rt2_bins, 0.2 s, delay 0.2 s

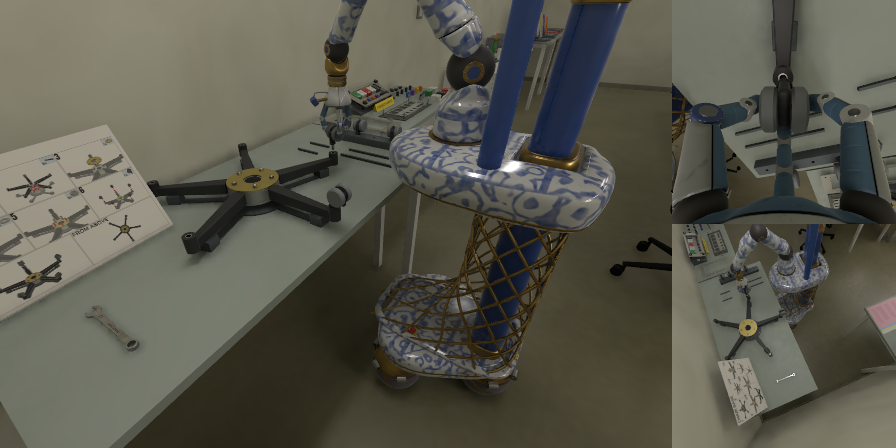R 453 21 918, 1 2 -100, 68 -73 -1, 34, tips 0 -31 145, 27 16 145, -11 7 144. Base. Camera -193 917 1296, 50 -66 -56, -81 -58 -3

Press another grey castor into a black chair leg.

0 127 127 124 129 127 127 220 128 128 128 128 128 128 127 128 129 128 128 128
